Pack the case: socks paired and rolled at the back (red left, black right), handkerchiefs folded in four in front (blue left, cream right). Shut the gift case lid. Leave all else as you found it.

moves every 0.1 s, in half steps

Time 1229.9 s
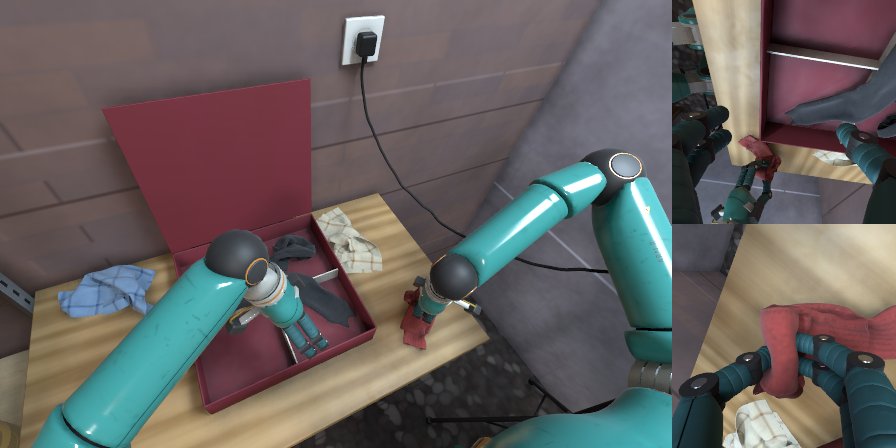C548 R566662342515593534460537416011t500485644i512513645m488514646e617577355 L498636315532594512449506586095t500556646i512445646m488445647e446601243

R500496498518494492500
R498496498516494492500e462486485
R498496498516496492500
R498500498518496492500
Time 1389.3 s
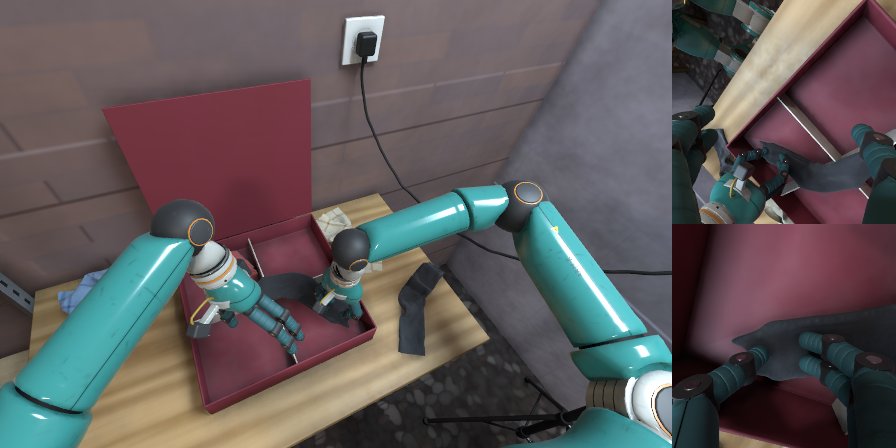C548 R516669337496600503419495558023t500480645i512520647m488520647e589595352 L482634308535593485415538536120t500570645i512432646m488432646e440596247

R508500494502500504500t500504500i500495500m500495500
R508500494502500504500t500504500i500495500m500495500
R508502494504500506500t500504501i500495500m500495500
R506500496506500508500t500503501i500495500m500495500
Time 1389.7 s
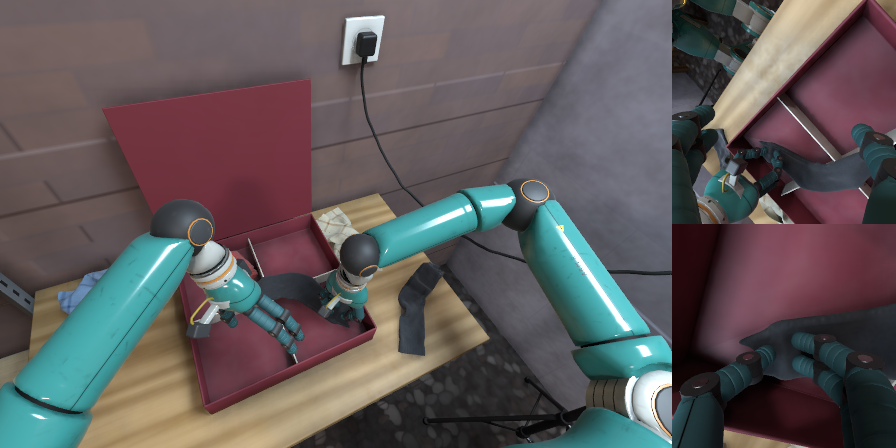C548 R517669336492600505419491558012t500485645i512514647m488514647e591594353 L482634308535593485415538536120t500570645i512432646m488432646e440596247

R504500496t500504501i500495500m500495500
R502502498502500502500t500502499i500498499m500499499
Rt500506497i500495498m500495498
Rt500510496i500492497m500492497
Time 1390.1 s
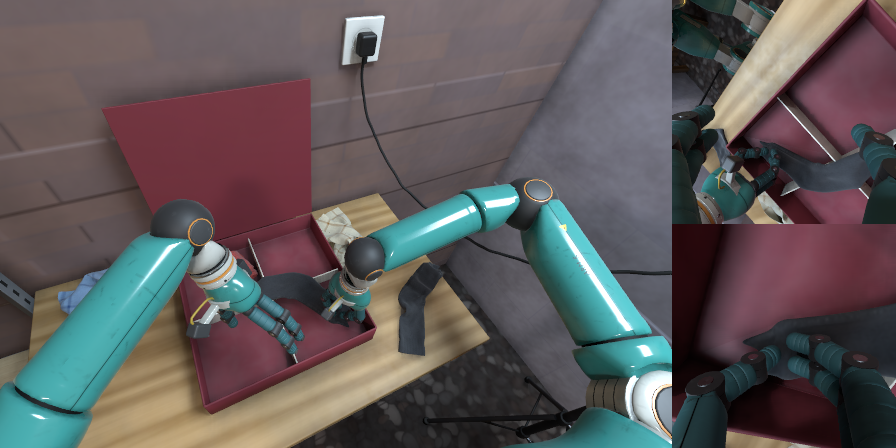C548 R518669336491599507419488558002t500490644i512509645m488510645e593594353 L482634308535593485415538536120t500570645i512432646m488432646e440596247

hold
Rt500506498i500495498
Rt500504499i500496499m500496499
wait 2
Rt500504499i500496499m500497499
R500498502m500497499
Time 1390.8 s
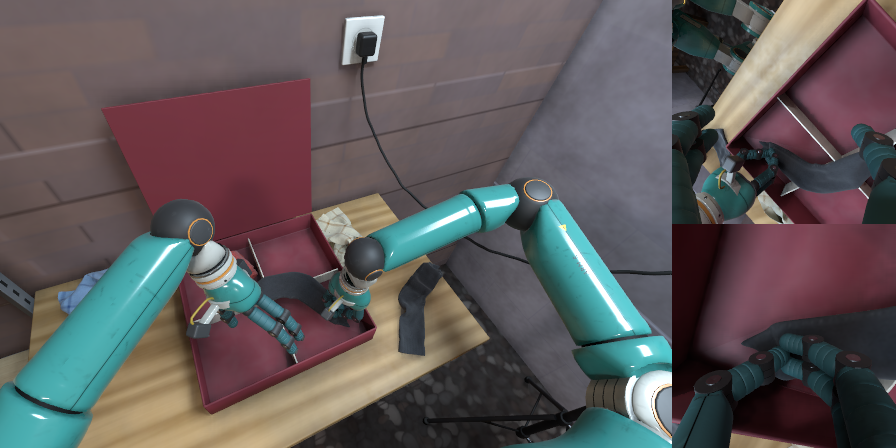C548 R518670336491599507419488558000t500496643i512505645m488504644e593594353 L482634308535593485415538536120t500570645i512432646m488432646e440596247

R496494504496500494500t500500499i500499500m500500501
R492490506490500488500t500494502i500504501m500505502
R488494508492500490500t500483503i500515502m500516502
R488502510496500494500t500482502i500517501m500517501
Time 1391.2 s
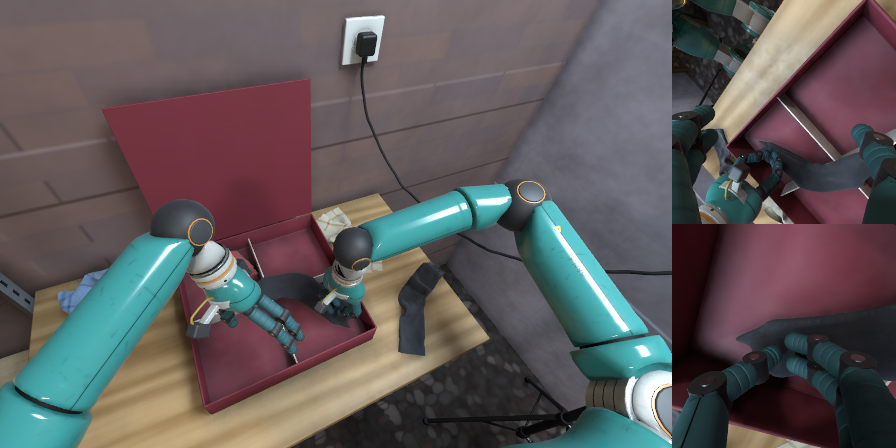C548 R516668337497600502419496558009t500486645i512512646m488513646e590594353 L482634308535593485415538536120t500570645i512432646m488432646e440596247

R492510506t500486501
R496512502i500507500
R500508502
hold
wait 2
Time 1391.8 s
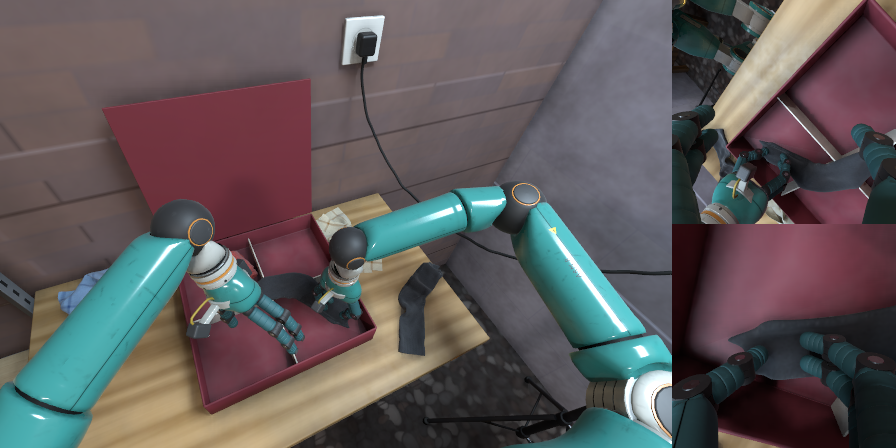C548 R515670338498600501419497558027t500477645i512522646m488522646e588595352 L482634308535593485415538536120t500570645i512432646m488432646e440596247

R504506498t500501500i500499500m500499500
R508506496t500503499i500497499m500497499
R510506494502500502500t500507498i500494498m500494498
R510506492t500508498i500492498m500492498
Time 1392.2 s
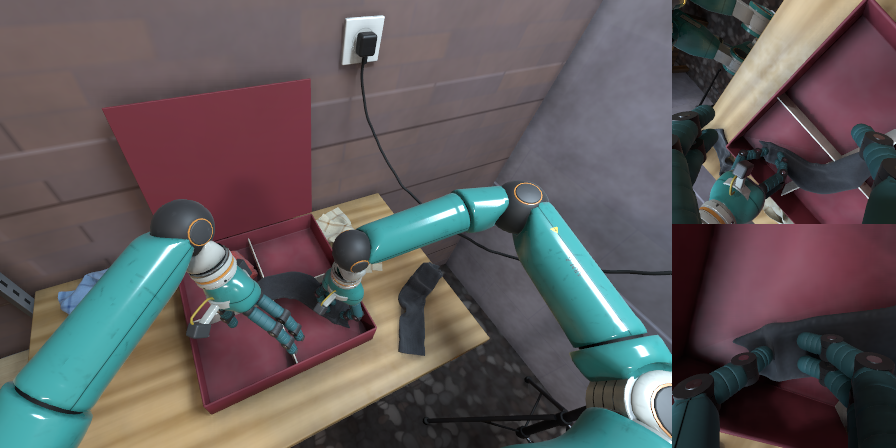C548 R516670337497600502419496558021t500482644i512519646m488519645e589595353 L482634308535593485415538536120t500570645i512432646m488432646e440596247

R510506494502500502500
R508506496502500504500t500505499i500495499m500495499
R506506496t500504499i500496499m500496499
Rt500503500i500496500m500496500
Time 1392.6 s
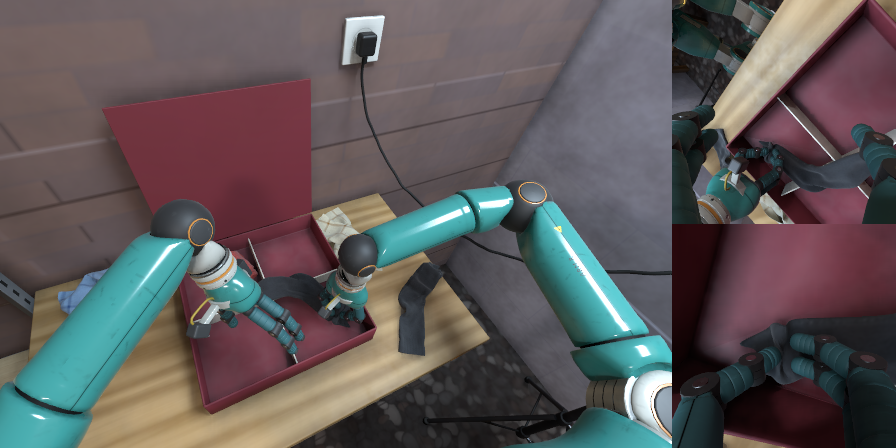C548 R518670336495600503419494558007t500489642i512513644m488513644e591595353 L482634308535593485415538536120t500570645i512432646m488432646e440596247

Rt500503500i500496500
Rm500496500
Rt500503499i500496499m500496499
R502504500i500496499m500495499
hold
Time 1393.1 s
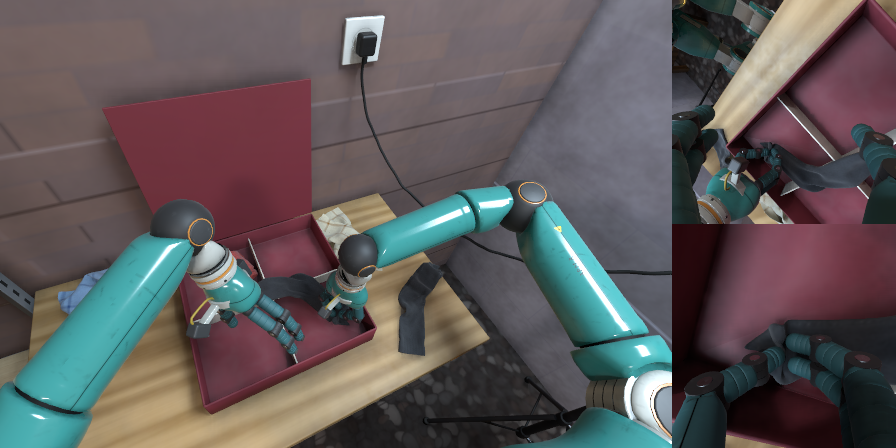C548 R518670336495600504419493558000t500492641i512509644m488510644e591595353 L482634308535593485415538536120t500570645i512432646m488432646e440596247

Rt500502500
Ri500498500
Ri500498500m500497500
Rt500502500i500497500
Rm500496499
Rt500503500i500497499
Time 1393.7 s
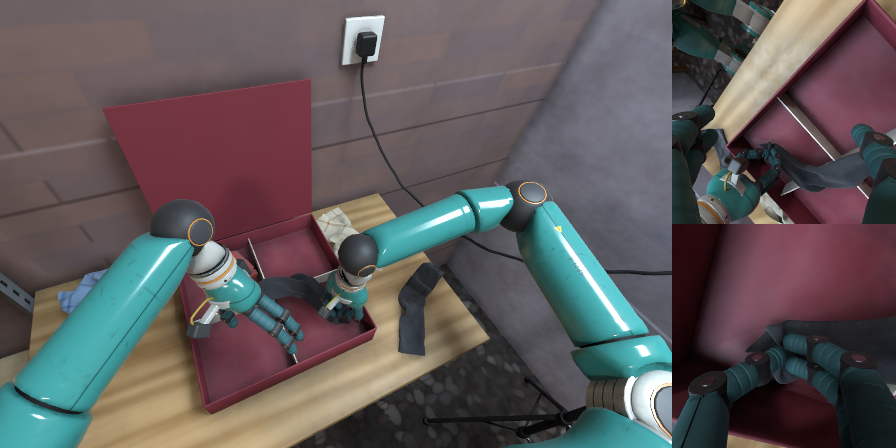C548 R518670336494600504419493558000t500495642i512507644m488508644e591595353 L482634308535593485415538536120t500570645i512432646m488432646e440596247

Ri500496499m500496499
Rm500496499
Rt500503499m500495499
R500500500498500496500
R498496502496500494500t500504499i500495499
R494492502494500494500
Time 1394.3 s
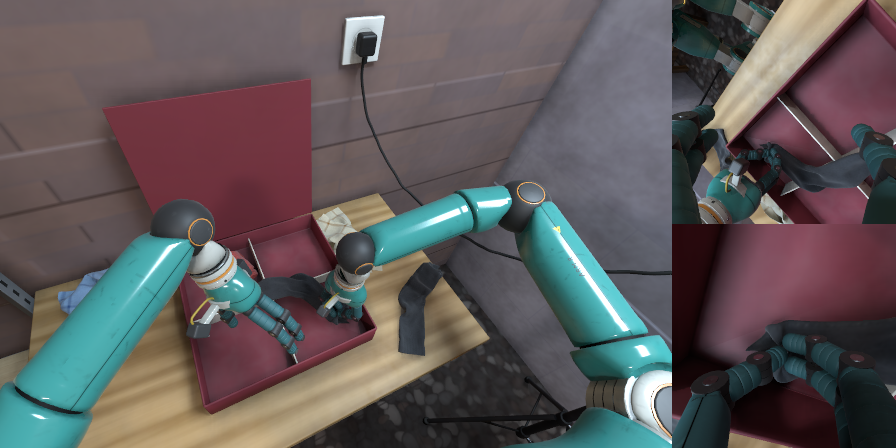C548 R517670336497600502419496558000t500495643i512507645m488507645e590595353 L482634308535593485415538536120t500570645i512432646m488432646e440596247

R494490504494500494500m500495498
R494486502498500496500t500505498i500495498m500494498
R496484500502500500500
R496484502e504484498
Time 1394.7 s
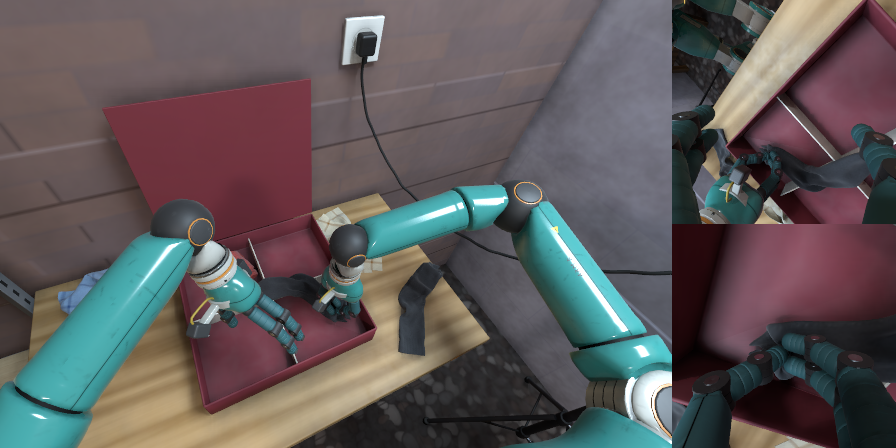C548 R516667336499600500419499558000t500495643i512507645m488507645e588594352 L482634308535593485415538536120t500570645i512432646m488432646e440596247

R498484502502498504500i500494498
R498482500
R498484500502498502500
R498484502504498504500t500506498m500494498
